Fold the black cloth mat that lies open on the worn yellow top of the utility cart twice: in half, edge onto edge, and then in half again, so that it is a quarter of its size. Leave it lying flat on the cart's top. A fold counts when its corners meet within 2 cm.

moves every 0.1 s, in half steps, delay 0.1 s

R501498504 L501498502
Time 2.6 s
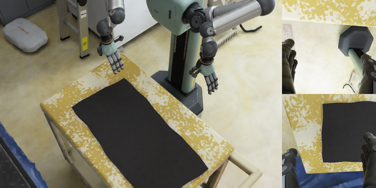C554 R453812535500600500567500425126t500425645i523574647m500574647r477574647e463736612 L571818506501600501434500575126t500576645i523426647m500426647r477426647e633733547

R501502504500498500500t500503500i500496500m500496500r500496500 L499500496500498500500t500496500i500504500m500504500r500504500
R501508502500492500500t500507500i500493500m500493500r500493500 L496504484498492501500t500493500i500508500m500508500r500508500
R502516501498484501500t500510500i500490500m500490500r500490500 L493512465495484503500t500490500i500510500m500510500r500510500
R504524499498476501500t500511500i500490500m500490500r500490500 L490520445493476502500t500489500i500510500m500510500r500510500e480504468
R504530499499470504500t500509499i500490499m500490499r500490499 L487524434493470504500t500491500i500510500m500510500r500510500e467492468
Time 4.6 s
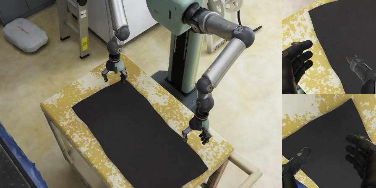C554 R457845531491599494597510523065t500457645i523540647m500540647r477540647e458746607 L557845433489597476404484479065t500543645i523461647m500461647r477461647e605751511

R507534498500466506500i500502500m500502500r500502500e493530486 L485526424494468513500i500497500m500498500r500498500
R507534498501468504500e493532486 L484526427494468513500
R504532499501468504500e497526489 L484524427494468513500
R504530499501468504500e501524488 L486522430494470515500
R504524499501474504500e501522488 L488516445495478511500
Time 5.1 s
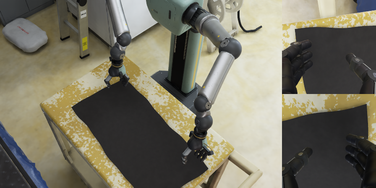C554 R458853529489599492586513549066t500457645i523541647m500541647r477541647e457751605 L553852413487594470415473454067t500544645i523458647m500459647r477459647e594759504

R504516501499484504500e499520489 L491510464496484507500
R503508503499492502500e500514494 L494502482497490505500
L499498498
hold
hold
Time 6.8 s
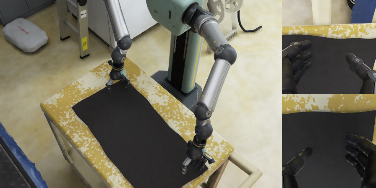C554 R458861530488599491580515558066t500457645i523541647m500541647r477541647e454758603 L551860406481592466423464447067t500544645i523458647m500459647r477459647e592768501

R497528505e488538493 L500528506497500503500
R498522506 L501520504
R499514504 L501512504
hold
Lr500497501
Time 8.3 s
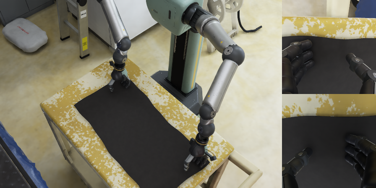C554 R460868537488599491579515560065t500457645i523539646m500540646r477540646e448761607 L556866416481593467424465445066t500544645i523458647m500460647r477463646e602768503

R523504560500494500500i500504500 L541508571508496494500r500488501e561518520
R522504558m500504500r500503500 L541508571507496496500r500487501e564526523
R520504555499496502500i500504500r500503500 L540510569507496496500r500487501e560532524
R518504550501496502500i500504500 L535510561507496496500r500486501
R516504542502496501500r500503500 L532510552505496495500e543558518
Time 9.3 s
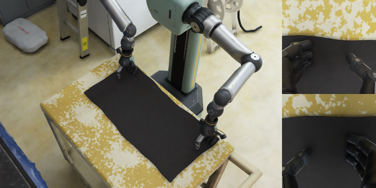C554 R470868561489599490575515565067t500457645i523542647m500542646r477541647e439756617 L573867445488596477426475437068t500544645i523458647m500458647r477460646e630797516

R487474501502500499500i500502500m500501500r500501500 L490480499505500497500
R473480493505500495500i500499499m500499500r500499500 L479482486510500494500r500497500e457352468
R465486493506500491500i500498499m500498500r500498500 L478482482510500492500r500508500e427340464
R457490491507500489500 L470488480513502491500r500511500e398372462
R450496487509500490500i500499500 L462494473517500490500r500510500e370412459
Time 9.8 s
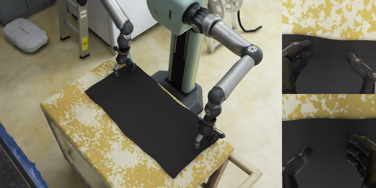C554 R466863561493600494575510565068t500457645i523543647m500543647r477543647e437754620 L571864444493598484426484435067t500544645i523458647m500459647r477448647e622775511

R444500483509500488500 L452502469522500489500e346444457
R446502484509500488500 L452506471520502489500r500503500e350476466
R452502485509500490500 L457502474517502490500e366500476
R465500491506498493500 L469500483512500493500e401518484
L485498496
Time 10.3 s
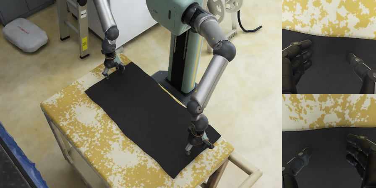C554 R452863557503600503575496566067t500457645i523542647m500542647r477542647e435757621 L559865436503600501425503434067t500544645i523458647m500459647r477458647e585761502

L499496504
R503496505
hold
R498504501 L501502504500500500500
R496512499 L505510512500498500500
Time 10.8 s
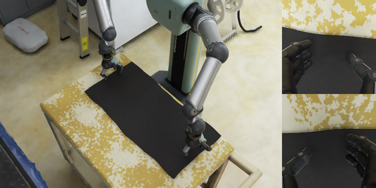C554 R450863556504600504575494566067t500457645i523542647m500542647r477542647e435757621 L557864435504600504425506434067t500544645i523458647m500459647r477458647e580763501

R496520499500498500500 L508516515
R500526500500496500500 L508522515500498500500
R499526502 L508522510500498500500
R499520502 L502518507
R499512502 L501512504
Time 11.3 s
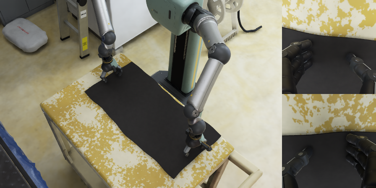C554 R449869556504600504574494567066t500458644i523542647m500542647r477542647e435761618 L559870437504600504426506433067t500543645i523458647m500459647r477458647e583764500

R501508504t500501501i500499500m500499500r500499500 L503510505t500499500i500501500m500501500r500501500
Rt500505501i500495500m500495500r500495500 Lt500495500i500505500m500505500r500505500
hold
Ri500495500m500495500r500495500 Li500505500m500505500r500505500
Rt500505500i500495500m500495500r500495500 Lt500495500i500505500m500505500r500505500
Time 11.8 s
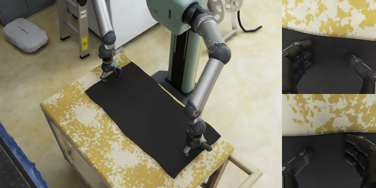C554 R449869555503600503574496567061t500460645i523538647m500538647r477538647e435761618 L558870437503600503426505433062t500542644i523461647m500462647r477461647e583765500

Rt500505500i500495500m500495500r500495500 Li500505500m500505500r500505500
Ri500495500m500495500r500495500 Lt500495501i500505500m500505500r500505500
Rt500505500i500495500m500495500r500495500 Li500505500m500505500r500505500
Ri500495500m500495500r500495500 Lt500495501i500505500m500505500r500505500
Rt500505500i500495500m500495500r500495500 Lt500495500i500505500m500505500r500505500
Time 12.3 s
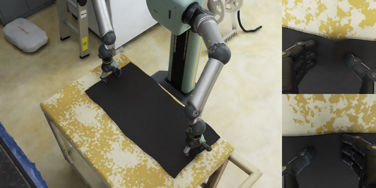C554 R449869555503600503574496567054t500461645i523533647m500533647r477533647e435761619 L558870437504600503426505433055t500540645i523466647m500467647r477465647e583765500

Ri500495500m500495500r500495500 Lt500495500i500505500m500505500r500505500
Rt500505500i500495500m500495500r500495500 Lt500495500i500505500m500505500r500505500
Ri500495500m500495500r500494500 Lt500495500i500505500m500505500r500505500
Rt500505500i500495500m500495500r500495500 Lt500495500i500505500m500505500r500505500
Ri500495500m500494500r500494500 Lt500495500i500505500m500505500r500505500
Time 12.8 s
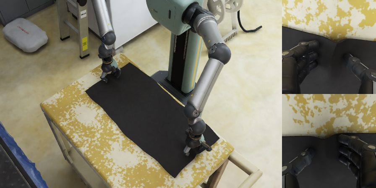C554 R449869555503600503574496567044t500463645i523525647m500526647r477525647e435761618 L558870437504600503426505433046t500537645i523473647m500473647r477471647e583765500

Ri500495500m500495500r500494500 Lt500495500i500505500m500505500r500505500
Rt500505501i500495500m500494500r500494500 Lt500495500i500505500m500505500r500505500
Ri500495500m500494500r500494500 Lt500495500i500505500m500505500r500505500
Ri500495500m500494500r500494500 Lt500495500i500505500m500505500r500505500
Rt500505500i500495500m500494500r500494500 Lt500495500i500505500m500505500r500505500
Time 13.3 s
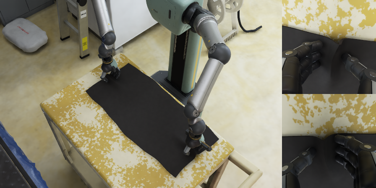C554 R449869555503600503574496567035t500466645i523519647m500519647r477518647e435761618 L558870437504600503426505433037t500533645i523479647m500479647r477477647e583765500

R503508505t500505500i500495500m500494500r500494500 Lt500495500i500505500m500505500r500505500
Rt500505500i500495500m500494500r500494500 Lt500495500i500505500m500505500r500505500
Rt500505500i500495500m500494500r500494500 Lt500495500i500505500m500505500r500505500
Rt500505500i500495500m500494500r500493500 Lt500495500i500505500m500505500r500505500
Rt500505500i500495500m500494499r500493499 Li500505500m500505500r500505500
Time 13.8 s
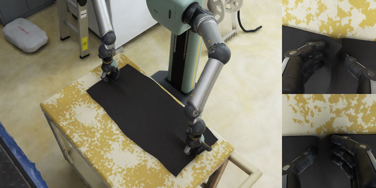C554 R449869555503600503574496567025t500469645i523512647m500511647r477510647e435761618 L558870437504600503426505433027t500529645i523485647m500485647r477483647e583765500

Rt500505500i500495500m500494499r500493499 Lt500495500i500505500m500505500r500505500
Rt500505500i500495500m500494499r500494499 Li500505500m500505500r500505500
Rt500505500i500495500m500495500 Lt500496500i500505500m500505500r500505500
Rt500505500i500495500m500495500 Lt500496500i500505500m500505500r500505500
Rt500505500i500495500 Lt500496500i500505500m500505500r500505500
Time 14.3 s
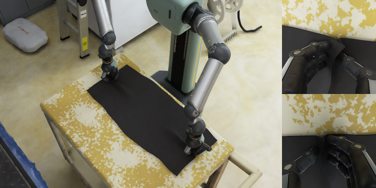C554 R449869555504600503574495567013t500473645i523505647m500503647r477502647e435761618 L558870437504600503426505433016t500525645i523492647m500491647r477489647e583765500

Rt500505500 Lt500496500i500505500m500505500r500505500
Rt500505500 Lt500495500i500505500m500505500r500505500
Rt500507498i500496498m500496498r500496498 Li500505500m500505500r500505500
Rt500516494i500492496m500491496r500491496 Lt500499500r500505500
Rt500523490i500488494m500487494r500488494 Lt500496499i500502499m500503499r500502499
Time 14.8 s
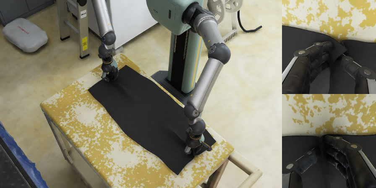C554 R449869555504600503574495567007t500476645i523500646m500501647r477500646e435761618 L559870438504600504426505433009t500522645i523497647m500496647r477495647e583765500

Rm500488494 Lt500487495i500507496m500508496r500506497
Ri500493496 Lt500478491i500511494m500512494r500509495
Lt500476490i500512494m500513494r500511495
Lm500513494
hold
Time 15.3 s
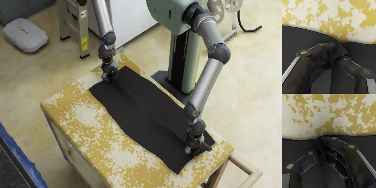C554 R449869555504600503574495567004t500479644i523492643m500500646r477495644e435761618 L558870437504600504426505433003t500519644i523505643m500498646r477500645e583765500

hold
R499496502 L501498502
R498484499 L500486500500500500500
R495464497i500496498e510476501 L497466497498500501500
R493444496 L493444496
R491434495 L493432496497500503500
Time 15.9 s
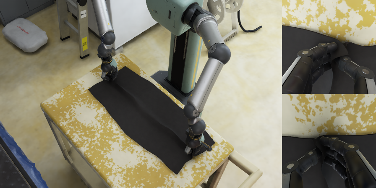C554 R448866554504600504574494567003t500479644i523492643m500500646r477495644e436758619 L558867436504600503426505433002t500518644i523506643m500498646r477502645e583763501

R489434493498500501500 L489430493495500503500m500514494
R490432491 L492430492496500501500
R490432491 L490432489498500501500
R488432491 L490430489497500503500t500479491
R488434491 L492432492495500503500
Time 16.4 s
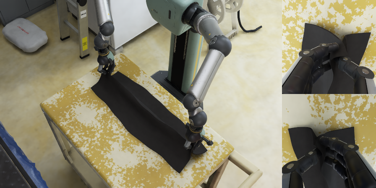C554 R445846552504600503574495567004t500479644i523492643m500500646r477495644e441747621 L555847433501600500426501433003t500517644i523508642m500497647r477502644e581753505

R485436486499500502500 L487434486493500504500
R479438480 L481436478492500506500t500479490m500515493r500507496
R470442467497502503500 L470440465490500508500
R460446456 L462444457487500511500
R456452455497500503500 L459450454485500510500e466512495
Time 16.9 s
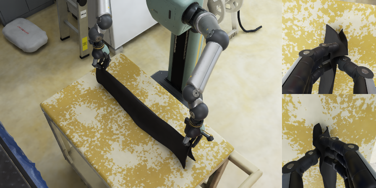C554 R439829544502600502574497567004t500479644i523492643m500500646r477495644e450742617 L549830426495600492426491433002t500517644i523508642m500497647r477502644e576748506

R458454456 L462452455485500510500e467516493
R470464467497500503500 L471462468487500509500e472514495
R480476480497500503500 L482474481492500506500
R491486495 L491486494495500503500r500507497
hold
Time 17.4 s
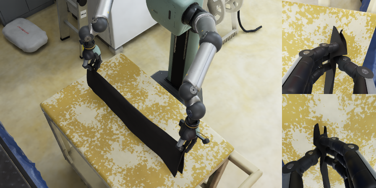C554 R431820534500600500574499567003t500479644i523492643m500500646r477494644e459744608 L541821416488598483427479434002t500517644i523508642m500497647r477502644e571750506

hold
hold
hold
hold
hold
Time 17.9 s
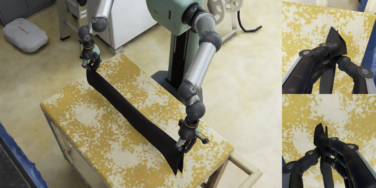C554 R430820534500600500574500567003t500479644i523492643m500500646r477494644e459744608 L541821415487598482427478435002t500517644i523508642m500497647r477502644e571750506

hold
hold
hold
hold
hold
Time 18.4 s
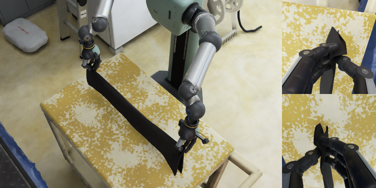C554 R430820534500600500574500567003t500479644i523492643m500500646r477494644e459744608 L541821415488598482427478435002t500517644i523508642m500497647r477502644e571750506

hold
hold
hold
hold
hold
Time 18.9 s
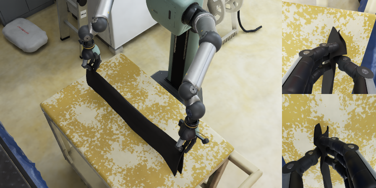C554 R430820534500600500574500567003t500479644i523492643m500500646r477494644e459744608 L541821415488598482427478435002t500517644i523508642m500497647r477502644e571750506

hold
hold
hold
hold
hold
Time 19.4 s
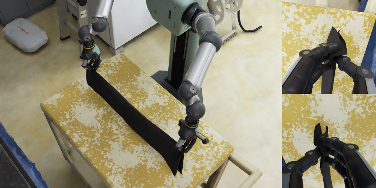C554 R430820534500600500574500567003t500479644i523492643m500500646r477494644e459744608 L541821415488598482427478435002t500517644i523508642m500497647r477502644e571750506

hold
hold
hold
hold
hold
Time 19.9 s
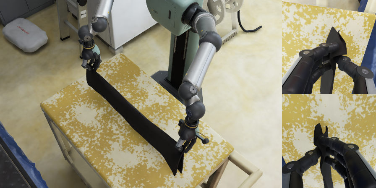C554 R430820534500600500574500567003t500479644i523492643m500500646r477494644e459744608 L541821415488598482427478435002t500517644i523508642m500497647r477502644e571750506

hold
hold
hold
hold
hold
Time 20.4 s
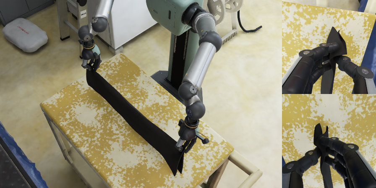C554 R430820534500600500574500567003t500479644i523492643m500500646r477494644e459744608 L541821415488598482427478435002t500517644i523508642m500497647r477502644e571750506

hold
hold
hold
hold
hold
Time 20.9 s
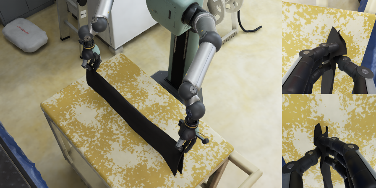C554 R430820534500600500574500567003t500479644i523492643m500500646r477494644e459744608 L541821415488598482427478435002t500517644i523508642m500497647r477502644e571750506

hold
hold
hold
hold
hold
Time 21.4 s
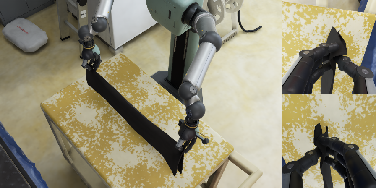C554 R430820534500600500574500567003t500479644i523492643m500500646r477494644e459744608 L541821415488598482427478435002t500517644i523508642m500497647r477502644e571750506

hold
R504510509 L506508510502500501500
R510524517498500501500 L513522514504500499500
R522544527497500503500 L523540523507500496500
R529558532495500505500e448500538 L531556531510500494500
R536568536494500507500 L534566534510500494500i500503499
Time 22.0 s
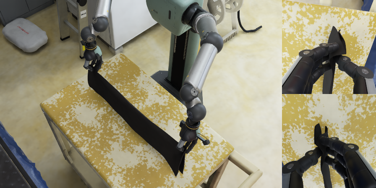C554 R433825537499600499574502567003t500479644i523492643m500500646r477494644e453744612 L543826418489598485427482434002t500517644i523508642m500497647r477502644e573751505

R539570539494502507500 L538570535510500494500
R543568541494500507500 L542568538507500496500
R544564543492500506500 L545564541504500501500
R547560548492500506500 L550558546498500506500
R551556551492500506500 L553554549494498507500
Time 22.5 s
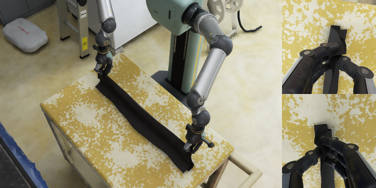C554 R444846547492599493573511567003t500479644i523492643m500500646r477494644e439747623 L555847428492599493426489433002t500517644i523509642m500497647r477502645e592756505

R551552551494500507500e486514507 L551550549492498506500e605538516
R547548548494500507500e494510498 L550546546494500507500
R547542548494500507500 L550542546494500507500
R544532543494500507500 L544530543494500507500e590568528
R534522536 L534520536e567572522
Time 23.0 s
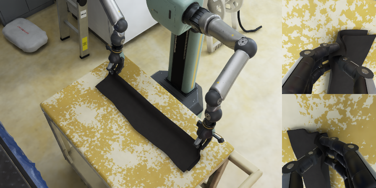C554 R457858559486598487572519566003t500479644i523492643m500500646r477494644e436750624 L568859439486598487427481434002t500517644i523509642m500497647r477502645e616765510

R524512525497500503500 L524512525497500503500e541546517
R518508519 L520506520
R518510519498502501500 L517504521498500501500
R518510519 L519506522498500501500
R518508519498500501500 L520506520498500501500
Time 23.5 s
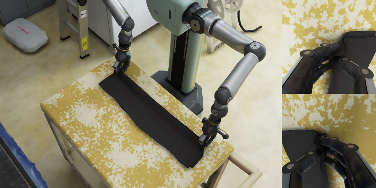C554 R464863565483597484572523565003t500479644i523492643m500500646r477494643e437751623 L574864446483597484428477435002t500517644i523510642m500497647r477502645e629776515

R512504516 L516506517
R506502510
L503498503
hold
hold
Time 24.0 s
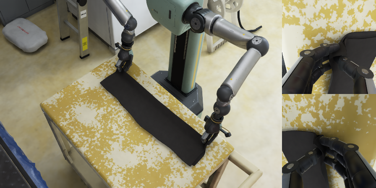C554 R466864568482597483572524565003t500479644i523492643m500500646r477494643e437752622 L577865448482597483428476435002t500517644i523510642m500497647r477502645e631771518

R499498502499500502500
hold
R498492499498500501500 L498490499498500501500
R491484495497500503500 L493482496497500505500
R482468489494500507500 L485466488494500509500
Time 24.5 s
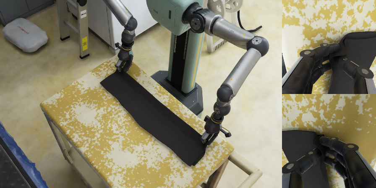C554 R466864567481597483572525565003t500479644i523492643m500500646r477494643e437751622 L576865448482597483428475435002t500517644i523510642m500497647r477502645e631771518

R474452481491500510500 L475450479491500510500
R469442475488500513500e515462514 L469440475489500511500
R468438473486500515500e517462513 L468438473486500513500
R466438472485500517500e515466512 L467436470485500517500
R463438469483500518500e516470510 L463436467482500520500
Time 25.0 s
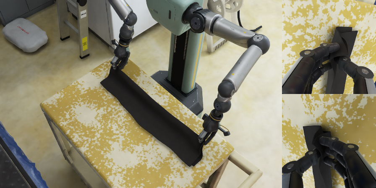C554 R459851561472593474568538562003t500479644i523492643m500500646r477494643e440743626 L569852441473593475431463438002t500517644i523510642m500497647r477502645e632769519

R461438467480500521500e518470509 L461436467480500521500
R459438466477500525500 L459436466477500525500
R455440465476500527500 L458436464476500527500
R456442463476502527500 L458438464476500527500
R453448460474502526500 L455446459474498526500
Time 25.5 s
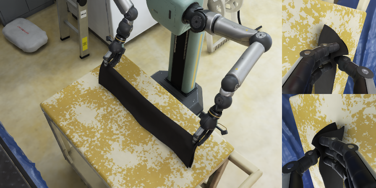C554 R448835551454579458558562553003t500478644i523491643m500499645r477494643e444736628 L558835431454579459441439447002t500517644i523509642m500497647r477502645e634768522

R449458457474500526500 L450458455474498526500
R444472454476500527500e513508476 L445472452476500527500
R437486448476500527500e511518468 L439482449476500527500
R440492447477500525500e505526464 L442492447477500525500
R441494449477500523500e503532466 L443494450477500525500
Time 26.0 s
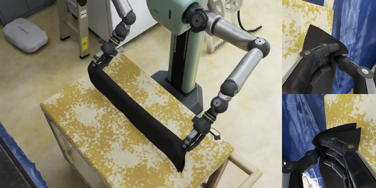C554 R431824535437552443538585535003t500478644i523491642m500499645r477493643e448737622 L541825416437552443461415465002t500517644i523509642m500497647r477502645e632781517

R454496463480500520500 L456492461482498520500
R467498477486500515500e491530481 L469494475488498513500
R484496490e486524492 L484492490492500508500
Re493514496
hold
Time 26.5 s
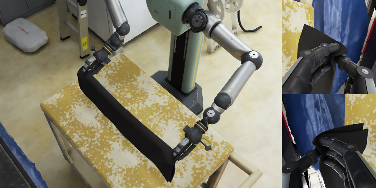C554 R422823527431537438527593525003t500478644i523491642m500499645r477493643e447743619 L532824407431537438473407475002t500517644i523509642m500497647r477502645e628789514

hold
hold
hold
hold
hold
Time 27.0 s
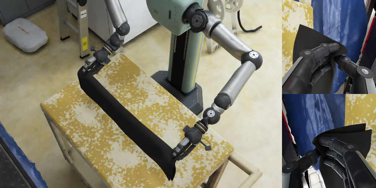C554 R422823527431537438527593525003t500478644i523491642m500499645r477493643e447743619 L532824407431536438473407476002t500517644i523509642m500497647r477502645e628790514

hold
hold
R499498504
hold
hold
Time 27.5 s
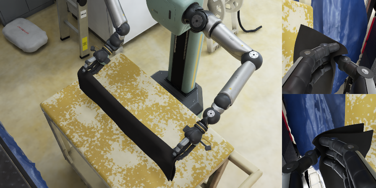C554 R422823527431537438527593525003t500478644i523491642m500499645r477493643e447743619 L532824407431536438473407476002t500517644i523509642m500497647r477502645e628790514

hold
hold
hold
hold
hold
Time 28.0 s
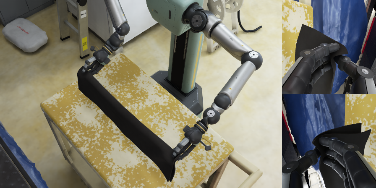C554 R422823527431537438527593525003t500478644i523491642m500499645r477493643e446743619 L532824407431536438473407476002t500517644i523509642m500497647r477502645e628790514

hold
hold
hold
hold
hold
